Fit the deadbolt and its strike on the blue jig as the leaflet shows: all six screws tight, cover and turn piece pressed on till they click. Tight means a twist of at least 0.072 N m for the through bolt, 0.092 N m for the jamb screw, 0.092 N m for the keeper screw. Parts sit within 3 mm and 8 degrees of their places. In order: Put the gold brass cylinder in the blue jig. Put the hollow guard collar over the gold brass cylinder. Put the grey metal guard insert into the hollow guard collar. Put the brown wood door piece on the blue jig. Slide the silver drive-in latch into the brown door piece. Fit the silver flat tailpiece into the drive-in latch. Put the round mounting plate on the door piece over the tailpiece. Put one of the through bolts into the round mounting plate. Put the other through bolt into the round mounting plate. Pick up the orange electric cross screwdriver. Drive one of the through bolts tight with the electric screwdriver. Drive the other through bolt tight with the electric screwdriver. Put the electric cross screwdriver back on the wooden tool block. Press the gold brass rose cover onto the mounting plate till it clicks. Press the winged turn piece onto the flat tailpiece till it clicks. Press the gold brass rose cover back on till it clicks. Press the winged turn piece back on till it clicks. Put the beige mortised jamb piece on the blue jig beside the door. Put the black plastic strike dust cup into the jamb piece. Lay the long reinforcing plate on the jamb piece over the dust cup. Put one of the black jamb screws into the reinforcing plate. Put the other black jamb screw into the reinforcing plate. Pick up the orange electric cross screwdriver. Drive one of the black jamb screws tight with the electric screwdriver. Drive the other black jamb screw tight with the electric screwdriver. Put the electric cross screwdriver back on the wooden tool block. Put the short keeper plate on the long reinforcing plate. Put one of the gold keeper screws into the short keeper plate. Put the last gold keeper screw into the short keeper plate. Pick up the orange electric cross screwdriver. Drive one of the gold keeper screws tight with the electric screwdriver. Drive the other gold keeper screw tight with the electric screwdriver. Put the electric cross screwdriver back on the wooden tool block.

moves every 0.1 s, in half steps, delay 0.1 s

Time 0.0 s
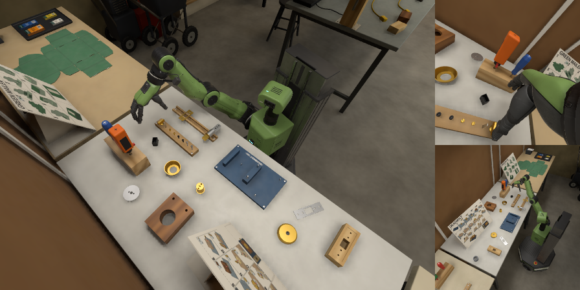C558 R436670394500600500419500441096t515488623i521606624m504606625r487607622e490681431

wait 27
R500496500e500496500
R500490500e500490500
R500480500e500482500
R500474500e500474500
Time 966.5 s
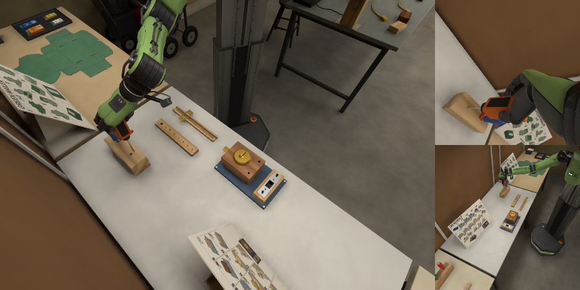C558 R429635354463587531436500423036t515520624i522571625m504571625r487570622e454599432

R574484495500472500500
R572488494502470499500
R568490491502470499500
R568490489500470500500
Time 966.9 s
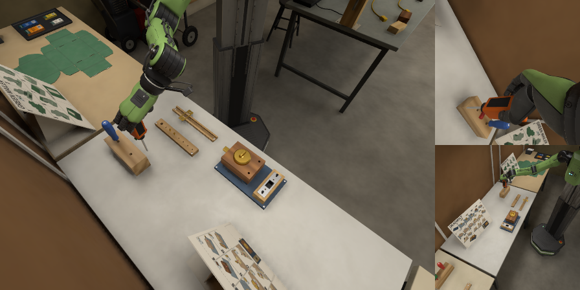C558 R443632353457587523453500412036t515520624i522571625m504571625r487570622e456602434

R568490489500470500500
R567492491500470500500
R566492490500468500500
R568494489500468500500
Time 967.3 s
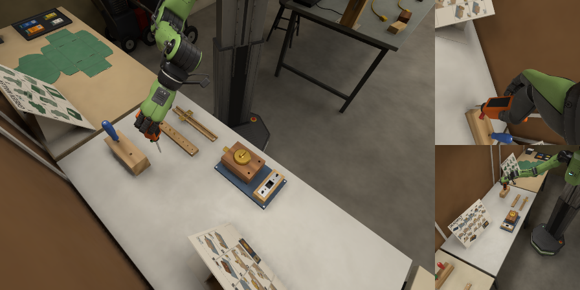C558 R456631350453588513474500403036t515520624i522571625m504571625r487570622e460606435

R567492487500470500500
R568492483500470500500
R569492480500470500500
R571496480500470500500
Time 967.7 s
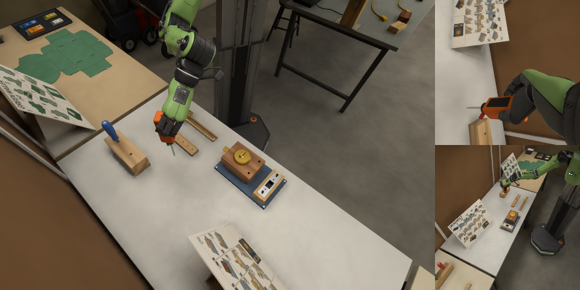C558 R470630347452588502496500400036t515520624i522571625m504571625r487570622e468610433

R575496478500468500500
R578496475500468500500
R581494472500470500500
R583494470500470500500
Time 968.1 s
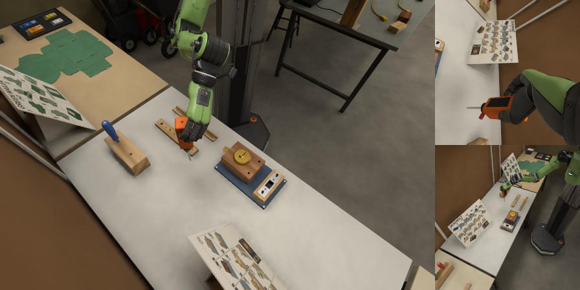C558 R483629342452588493516501401036t515520624i522571625m504571625r487570622e475613432

R585494469500470500500
R585496469500472500500
R584496467499472498500
R584500467497472499500
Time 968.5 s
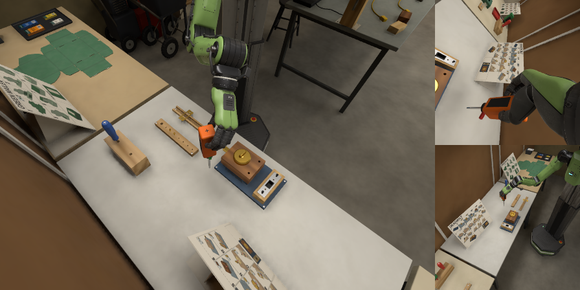C558 R502629334456588482539501408035t515520624i522571625m504571625r487570622e492614426

R585504469498474501500
R585508469500476500500
R583510471500476500500
R583512478500476500500
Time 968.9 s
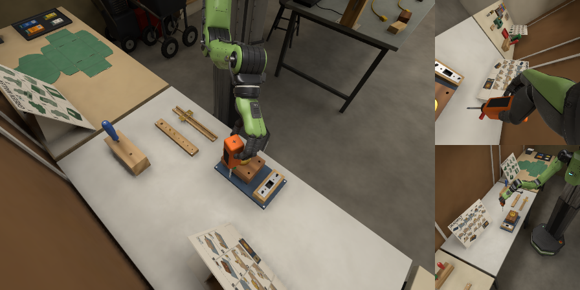C558 R520630327460588474556501417035t515520624i522571625m504571625r487570622e505613422

R581518483498478501500
R575522487497480499500
R567524491499484498500
R555522495500486500500
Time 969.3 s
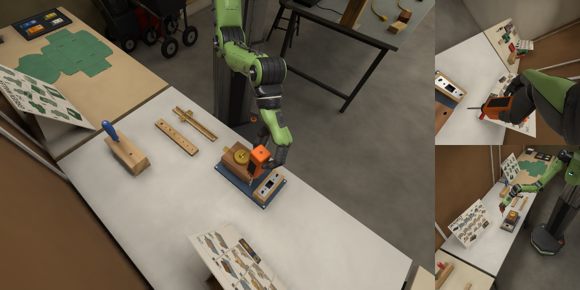C558 R536635323465588468568500426035t515521624i522571625m504571626r487570622e515611421

R539520498500490500500
R528516502498492501500
R513514502
R505514503
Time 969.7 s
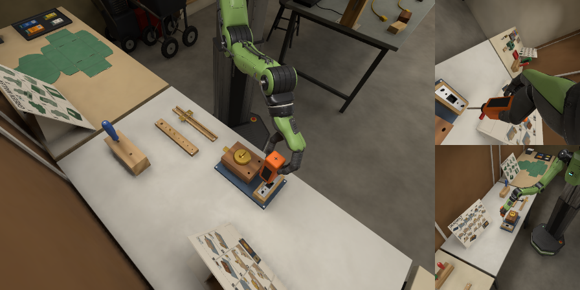C558 R544639322467588465573500432035t515521624i522570625m504571626r487570622e518611421

hold
R501500502
hold
Rt501536488i498480494m501488496r501493498
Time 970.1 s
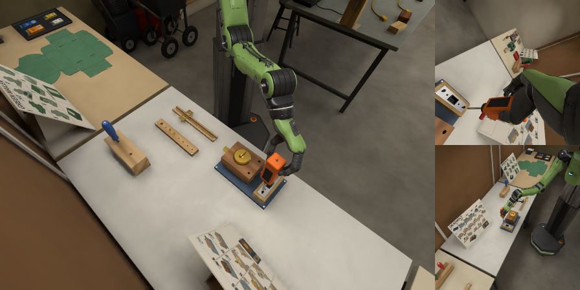C558 R544641322467588465573500432035t515521624i522570625m504571626r487570622e518611421

hold
hold
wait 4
R503500501500500500500
R505502503502500499500
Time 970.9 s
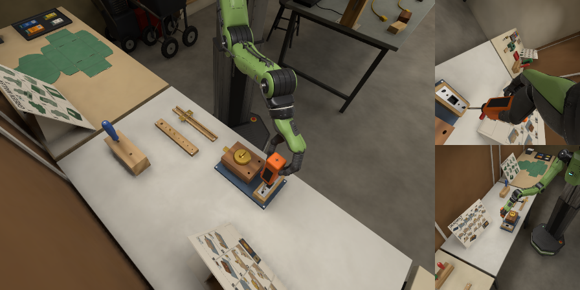C558 R544641322467588465573500432035t515520624i521571625m504571626r488570622e518611421

R505506503
R503506501502500499500
R500504500
hold
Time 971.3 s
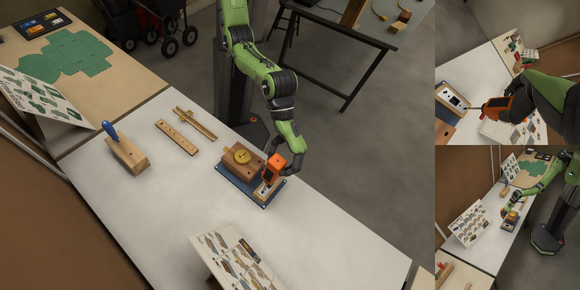C558 R545643323467588466573501432035t515520624i521571625m504571626r488570622e519611421

hold
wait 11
R498498501
R498500501
R498502501500500500500
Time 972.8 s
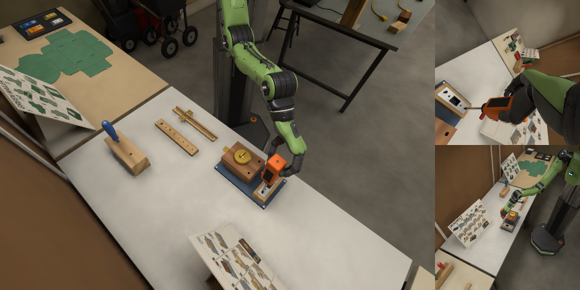C558 R545643322467588466573501431035t515520624i521571625m504571626r488570622e519611421

R501504502
R501502502
R501502502
hold
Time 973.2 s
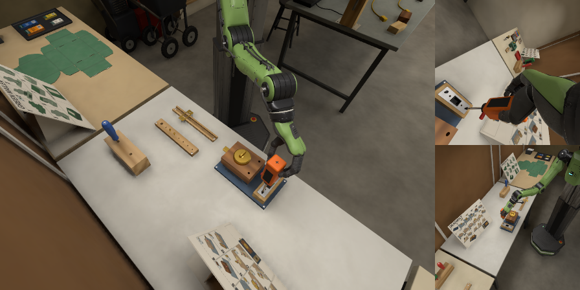C558 R545644322467588467573501431035t515520624i521571625m504571626r488570622e519611421

R501502502
R501502502
R498502501
R498504501
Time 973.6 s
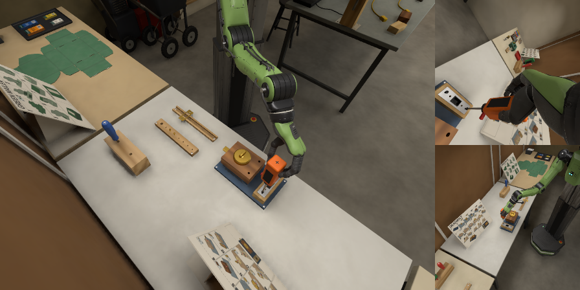C558 R545644323467588466573501431035t515520624i521571625m504571625r488570622e519611421

R498504501
Rt502536487i498480494m501488495r501493498
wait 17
R500504500
R500506500
hold
R498508501
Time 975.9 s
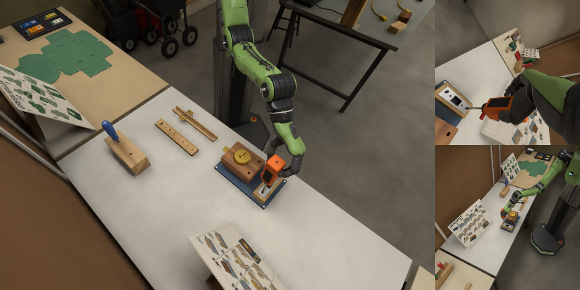C558 R545645323467588466573501431035t515520624i520571625m504571625r488570621e518611421

hold
hold
R499508498
hold
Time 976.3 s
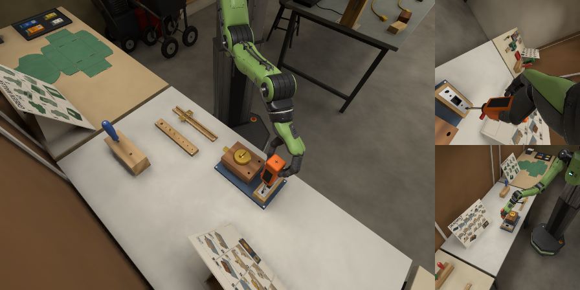C558 R545645323467588466573501431035t515520624i520571625m504571625r488570621e518611421

hold
hold
hold
hold
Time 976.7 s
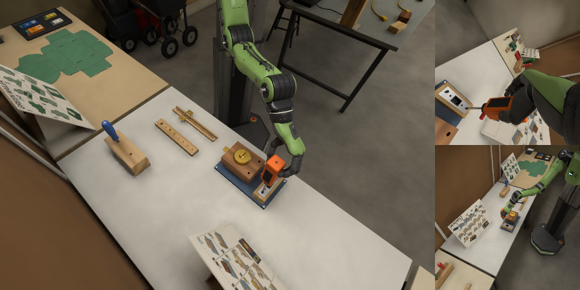C558 R545645323467588466573501431035t515520624i520571625m504571625r488570621e518611421

hold
Rm500489496r501494498
hold
hold
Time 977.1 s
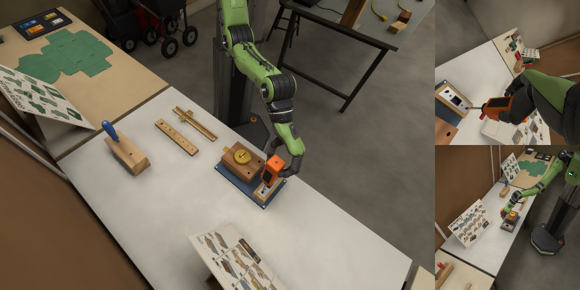C558 R545645323467588466573501431035t515520624i520571625m504571625r488570621e518611421

hold
hold
hold
hold
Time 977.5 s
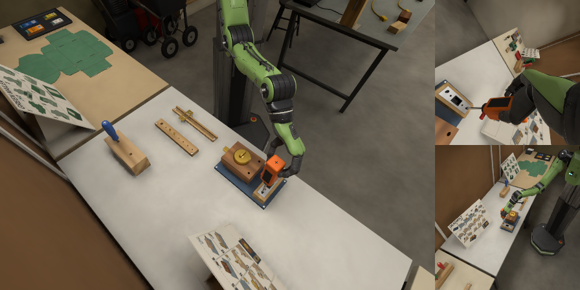C558 R545645323467588466573501431035t515520624i520571625m503571625r488570621e518611421

hold
hold
hold
hold
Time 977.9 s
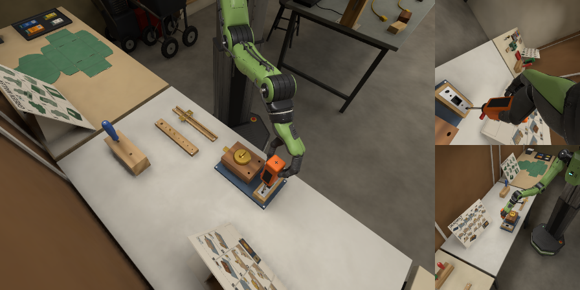C558 R545645323467588466573501431035t515520624i520571625m503571625r488570621e518611421

hold
hold
hold
hold
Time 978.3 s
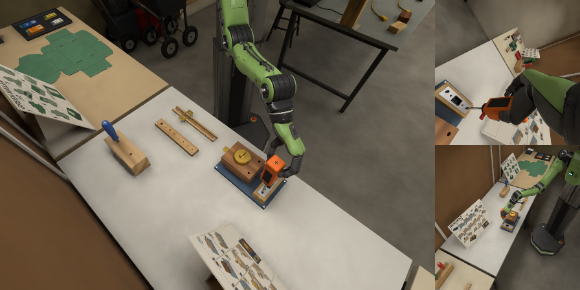C558 R545645323467588467573501431035t515520624i520571625m503571625r488570621e518611421

hold
hold
hold
hold
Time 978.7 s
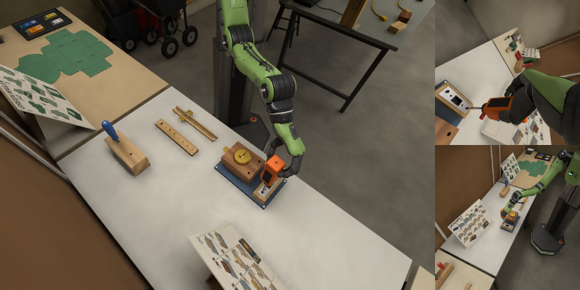C558 R545645323467588467573501431035t515520624i520571625m503571625r488570621e518611421

hold
Ri500480494r501495499
hold
hold
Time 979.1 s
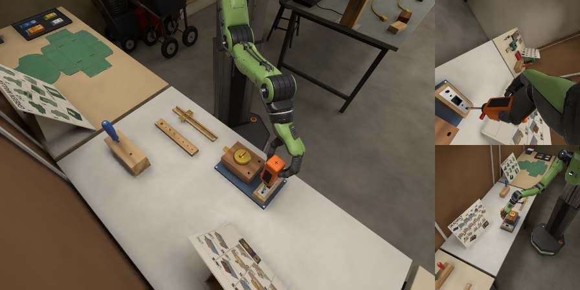C558 R545645323467588467573501431035t515520624i520571625m503571625r488570621e518611421

hold
hold
hold
hold
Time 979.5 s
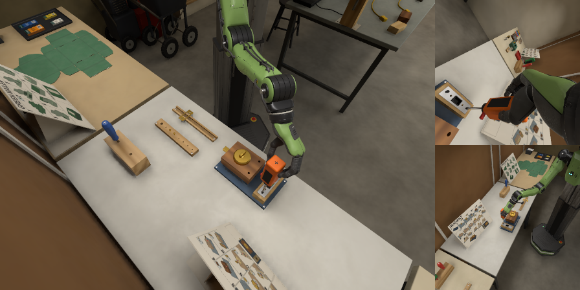C558 R545645323467588467573501431035t515520624i521571625m503571625r488570621e518611421

hold
hold
hold
hold
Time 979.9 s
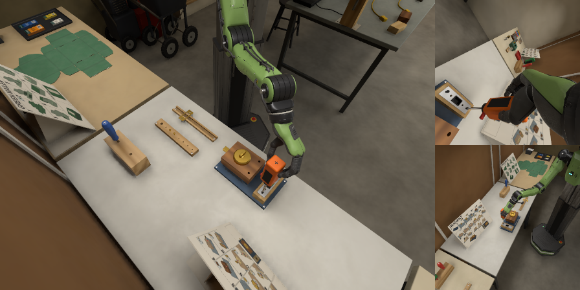C558 R545645323467588467573501431035t515520624i521571625m503571625r488570621e518611421

hold
hold
hold
hold
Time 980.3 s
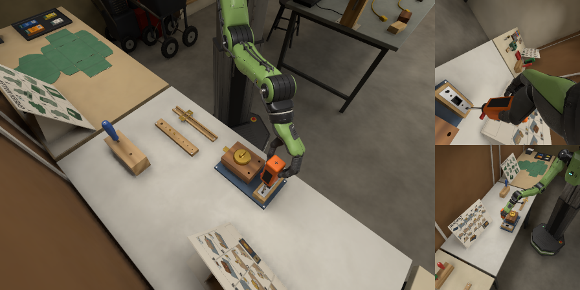C558 R545645323467588467573501431035t515520624i521571625m503571625r488570621e518611421

hold
hold
hold
hold
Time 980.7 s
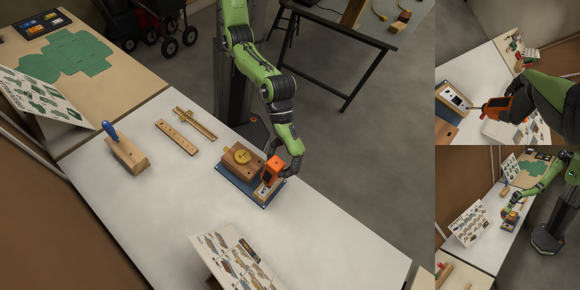C558 R545645323467588467573501431035t515520624i521571625m503571625r488570621e518611421

hold
hold
hold
hold
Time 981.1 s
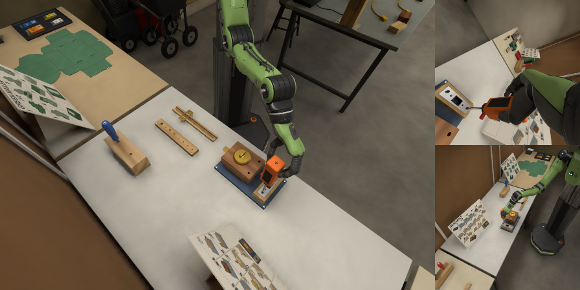C558 R545645323467588467573501431035t515520624i521571625m503571625r488570621e518611421

hold
hold
hold
hold
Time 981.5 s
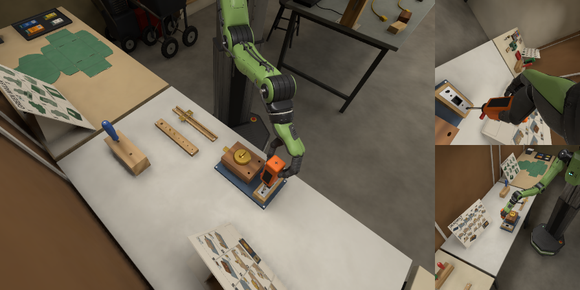C558 R545645323467588467573501431035t515520624i521571625m503571625r488570621e518611421

hold
hold
hold
hold
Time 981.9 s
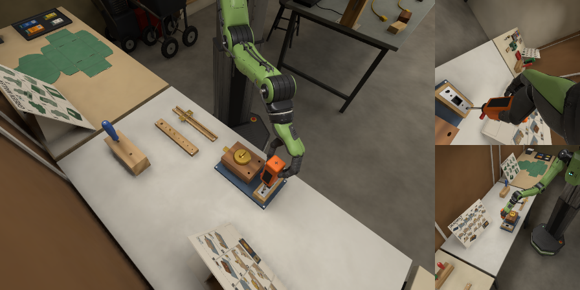C558 R545646323467588467573501431035t515520624i521571625m503571625r488570621e518611421

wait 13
R500502500
R500504500t501536487m502489496r500495499
hold
hold
hold
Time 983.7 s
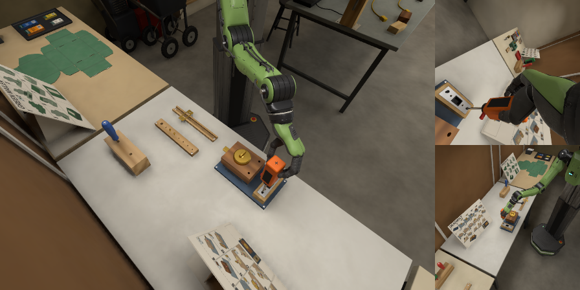C558 R545646323467588466573501431035t515521624i521571625m504571625r488570622e518611421

hold
R498506501
hold
hold
hold
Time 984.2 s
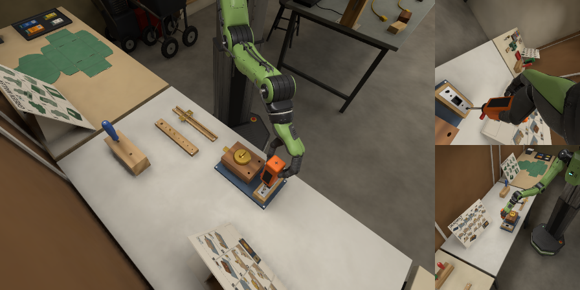C558 R545646323467588466573501431035t515520624i521571625m504571625r488570622e518611422

hold
hold
hold
hold
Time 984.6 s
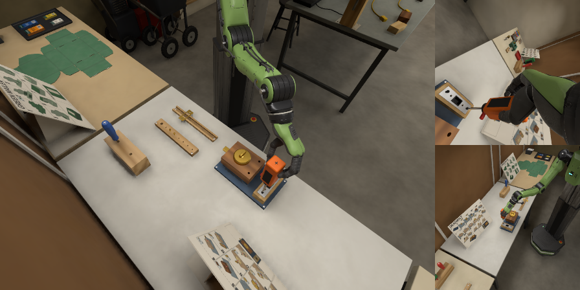C558 R545646323467588466573501431035t515520624i521571625m504571625r488570622e518611422

hold
hold
hold
hold
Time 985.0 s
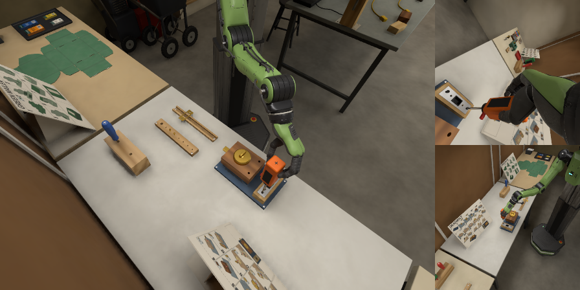C558 R545646323467588466573501431035t515520624i521571625m504571625r488570622e518611422

hold
hold
hold
hold
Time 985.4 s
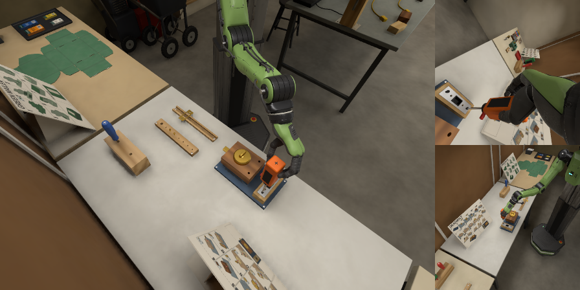C558 R545646323467588466573501431035t515520624i521571625m504571625r488570622e518611422

hold
R500506500
hold
hold
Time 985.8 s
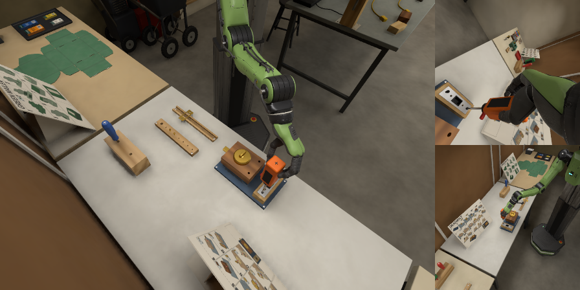C558 R545646323467588466573501432035t514520624i521571625m504571625r488570622e518611422

hold
hold
hold
hold
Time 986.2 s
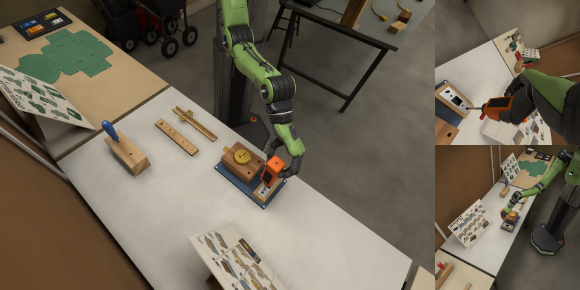C558 R545646323467588466573501432035t514520624i521571625m504571625r488570622e518611422

hold
R500506500t503536487
hold
hold
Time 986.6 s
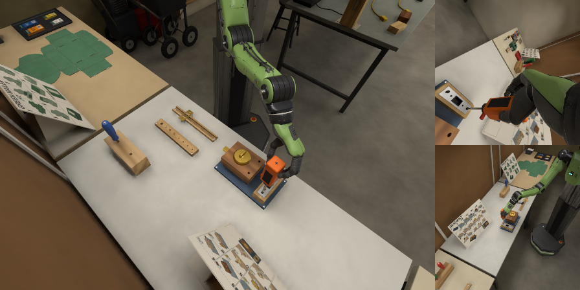C558 R545646323467588466573501432035t515521624i521571625m504571625r488570622e519611422

R497506499
hold
hold
R500506500
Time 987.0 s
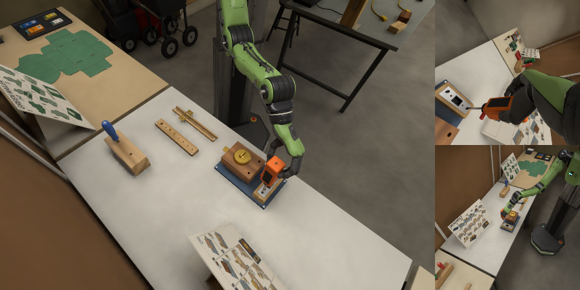C558 R545646323467588466573501432035t515521624i521571625m504571625r488570622e518611422

hold
hold
hold
hold
